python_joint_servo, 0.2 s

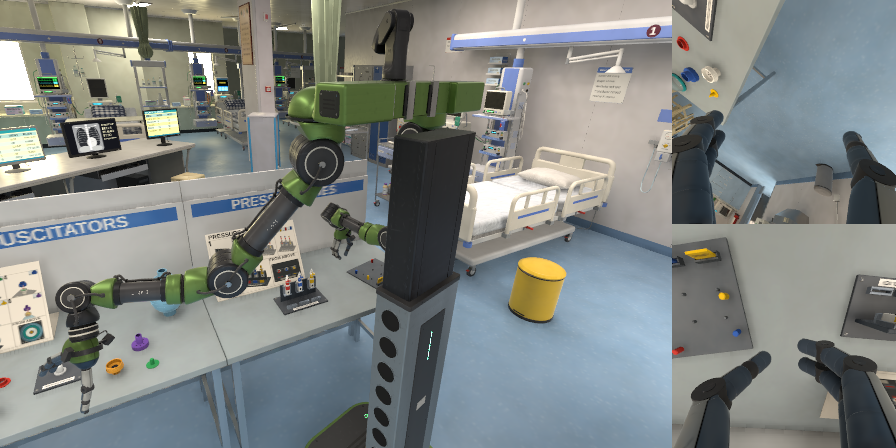R joints -2 4 91 -40 -97 -90, 485 -274 911, 0 1 -100, 4 100 1, 29, tips 0 -23 146, 12 23 147, -12 23 147. L joints 63 33 61 -27 -97 -37, 320 820 987, 18 44 -88, -89 -30 -34, 126, tips 0 75 145, 12 -73 147, -12 -73 147. Torso joints 771. Base. Camera -603 794 1717, 67 -63 -39, -68 -73 2
right.servo_j([-0.035, 0.068, 1.595, -0.692, -1.693, -1.572])
right.gripper.move(0.029)
right.move_thumb(0.000, -0.023, 0.146)
right.move_index(0.012, 0.023, 0.147)
right.move_middle(-0.012, 0.023, 0.147)
left.servo_j([1.107, 0.579, 1.066, -0.475, -1.697, -0.648])
left.gripper.move(0.126)
left.move_thumb(0.000, 0.075, 0.145)
left.move_index(0.012, -0.073, 0.147)
left.move_middle(-0.012, -0.073, 0.147)
torso.move(0.771)
base.move(0.000, 0.000, 0.000)

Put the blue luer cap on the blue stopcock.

right.servo_j([0.144, 0.111, 1.429, -0.699, -1.569, -1.520])
right.gripper.move(0.023)
right.move_thumb(0.000, -0.018, 0.144)
right.move_index(0.012, 0.019, 0.146)
right.move_middle(-0.012, 0.020, 0.146)
